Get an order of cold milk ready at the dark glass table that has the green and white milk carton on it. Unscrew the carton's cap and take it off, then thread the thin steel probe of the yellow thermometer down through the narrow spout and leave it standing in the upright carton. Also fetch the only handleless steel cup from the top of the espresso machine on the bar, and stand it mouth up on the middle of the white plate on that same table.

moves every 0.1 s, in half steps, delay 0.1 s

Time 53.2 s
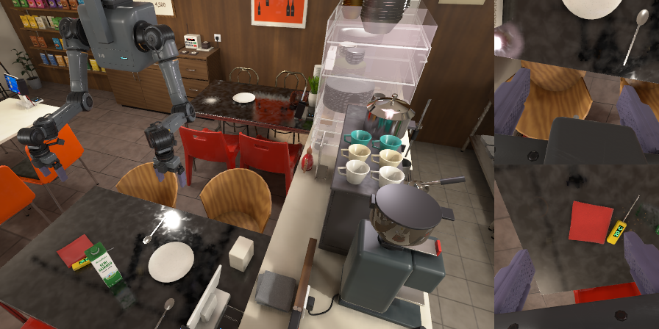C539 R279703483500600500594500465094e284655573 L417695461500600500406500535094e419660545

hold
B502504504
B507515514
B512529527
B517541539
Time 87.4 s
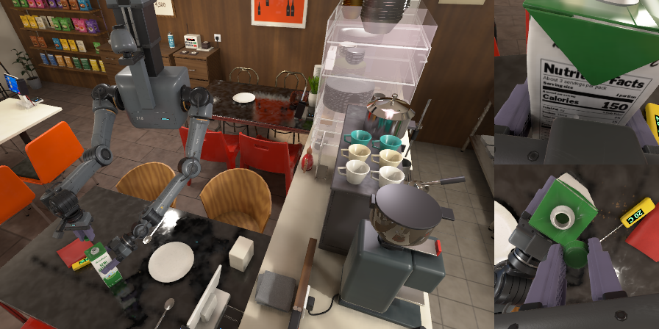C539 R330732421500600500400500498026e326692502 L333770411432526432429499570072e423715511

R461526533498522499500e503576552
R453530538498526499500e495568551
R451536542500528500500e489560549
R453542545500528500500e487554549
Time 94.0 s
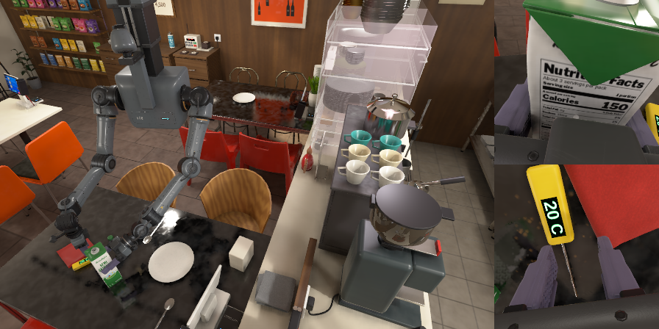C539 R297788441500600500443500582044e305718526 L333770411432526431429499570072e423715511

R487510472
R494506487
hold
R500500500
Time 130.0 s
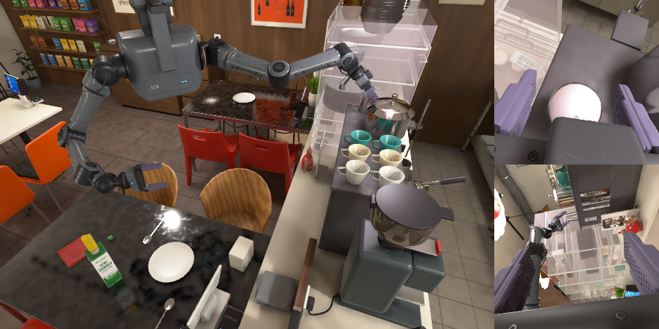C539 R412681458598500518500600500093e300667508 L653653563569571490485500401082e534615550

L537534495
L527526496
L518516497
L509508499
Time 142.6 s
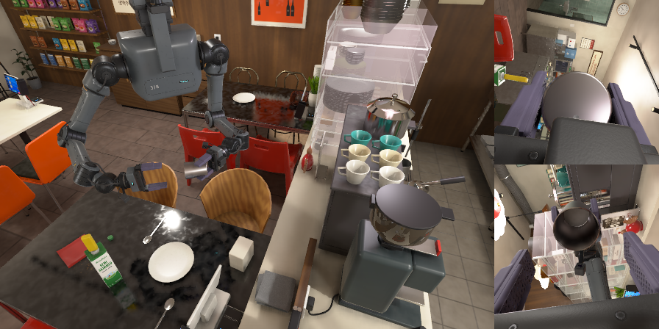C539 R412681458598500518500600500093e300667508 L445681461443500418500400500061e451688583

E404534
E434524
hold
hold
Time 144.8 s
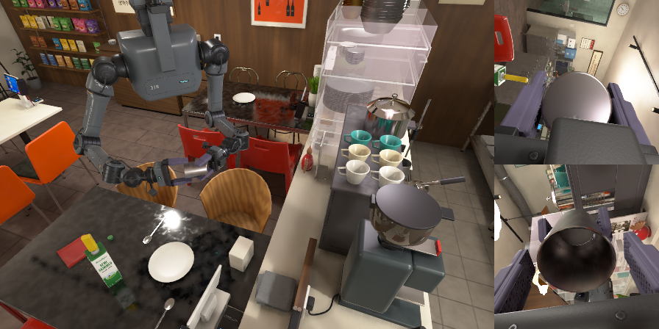C539 R437681465599500517500600500093e315676507 L445681461443500418500400500061e451688583

hold
hold
R500500500500500500493
hold
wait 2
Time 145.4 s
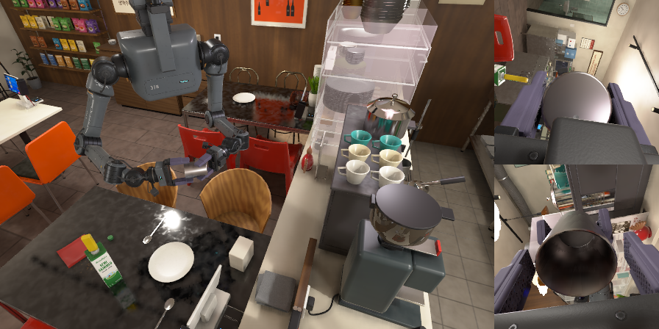C539 R438681465599500517500600500093e316676506 L445681461443500418500400500061e451688583

hold
R500498498500500500493
hold
R500500500500500500493
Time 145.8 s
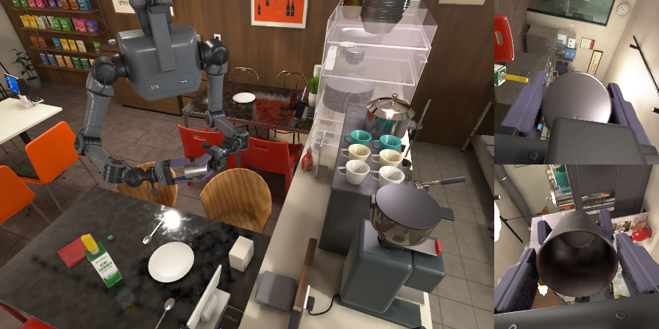C539 R438681465599500517500600500079e316676506 L445681461443500418500400500061e451688583

hold
R500500500500500500493
R500500500
R500500500500500500493
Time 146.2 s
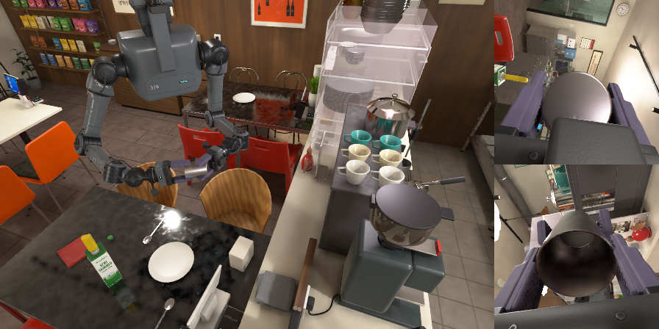C539 R438681465599500517500600500068e316676506 L445681461443500418500400500061e451688583

hold
R500500500500500500493
hold
hold
hold
L500500500500500500533
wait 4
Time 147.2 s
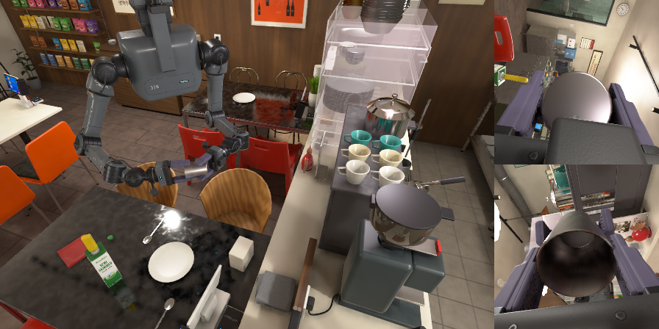C539 R438681465599500517500600500068e316676506 L445681461443500418500400500073e451688583

hold
hold
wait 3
R488500498
R474500495
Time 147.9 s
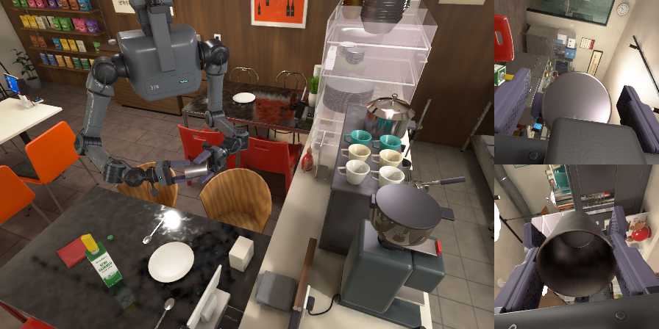C539 R438681465599500517500600500068e315676506 L445681461443500418500400500094e451688583

R454500493
R443502489e466486510
R440510485499500504500e465482504
R446520484498500510500e466478496
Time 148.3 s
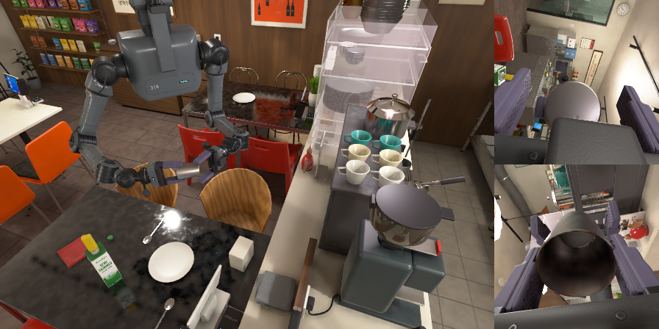C539 R429681463599501517499600500068e310673508 L445681461443500418500400500094e451688583

R460530484496498520500
R477538483495498526500
R483544481494500529500
R483546481494500529500
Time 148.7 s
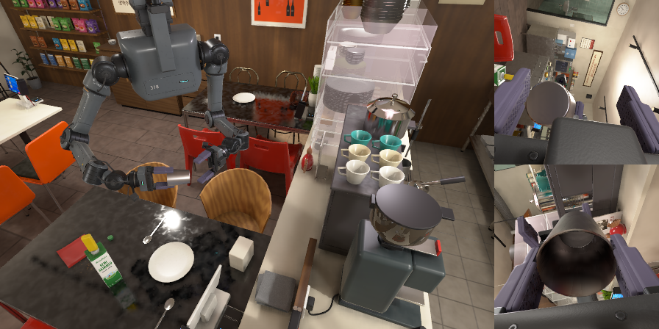C539 R419689459597517517483599497068e303667503 L445681461443500418500400500094e451688583

R483546483494500529500
R483546483494500529500
R483548483494500529500
R483546483494500529500
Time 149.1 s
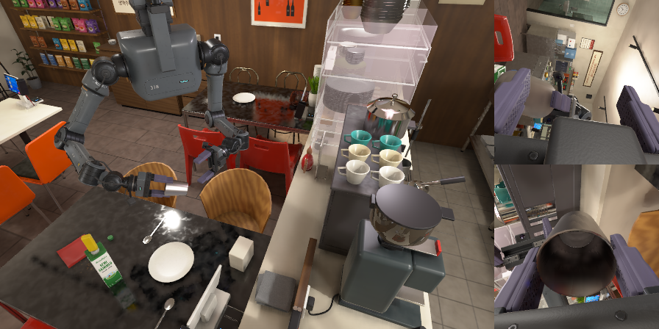C539 R416698456592537516464593493068e302664499 L445681461443500418500400500094e451688583

R481544482494500529500
R479544482494500529500
R479544482494500531500
R481544482494500531500
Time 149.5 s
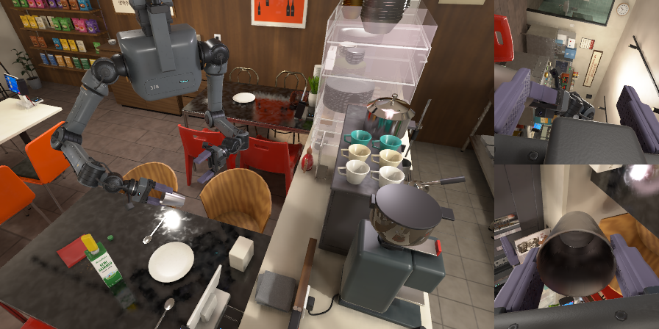C539 R411708452581557514444582490068e304661494 L445681461443500418500400500094e451688583

R481544482494500529500
R481544482495500528500
R483546483494500529500
R485548483494500529500
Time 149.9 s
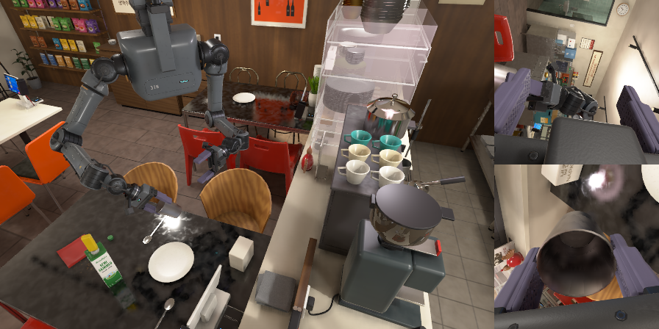C539 R407719447564576511425565486068e309659487 L445681461443500418500400500094e451688583

R489552482494500529500
R492558480494500529500
R493560480494500529500
R492560480494500529500
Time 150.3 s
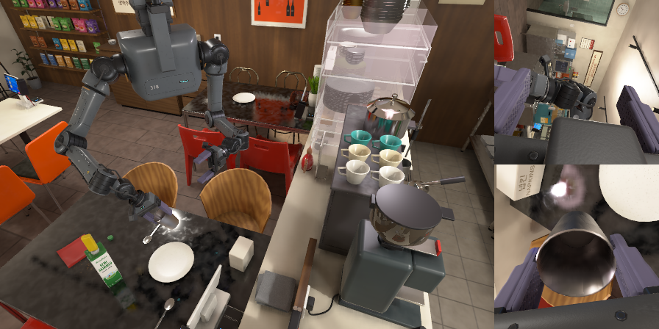C539 R404730443547588508414548484068e315660483 L445681461443500418500400500094e451688583

R491560482494500529500
R493560482494500529500
R493558480494500529500
R492558480493500529500
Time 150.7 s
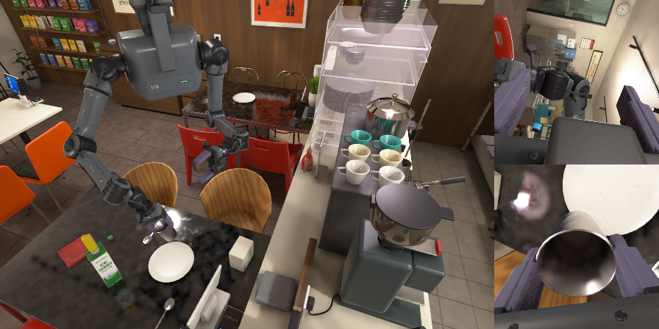C539 R403744439526596505405526482068e327661478 L445681461443500418500400500094e451688583

R491560482493500529500
R492562486495500528500
R496568489496500520500
R498574491
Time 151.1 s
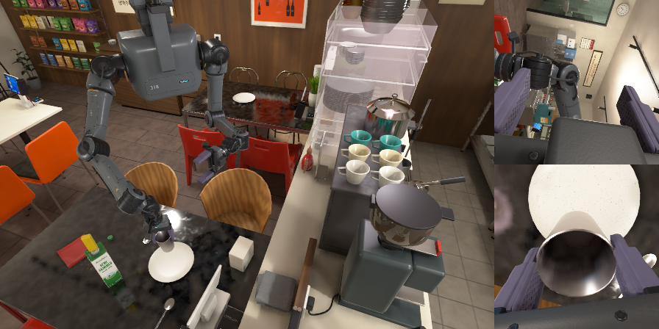C539 R401757435504600501402504482068e342662476 L445681461443500418500400500094e451688583

R496572497498500502500
R498564500
R500550500500500500500
R502532500
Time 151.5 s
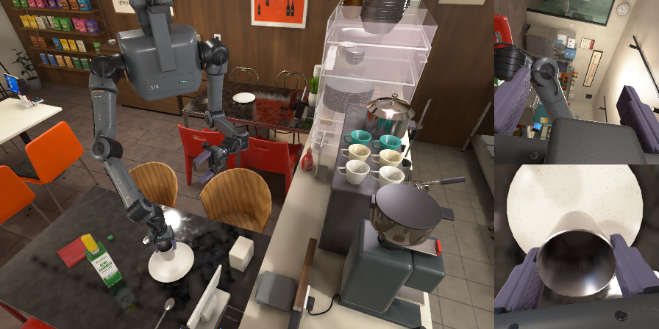C539 R400775434500600500402500481068e357664478 L445681461443500418500400500094e451688583

R502514498
R500504500
hold
hold
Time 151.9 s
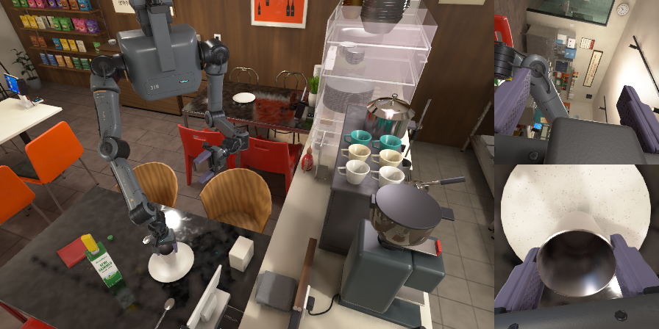C539 R400777434500600500402500481068e359664479 L445681461443500418500400500094e451688583

hold
hold
R500504500
R500508500
R502508500
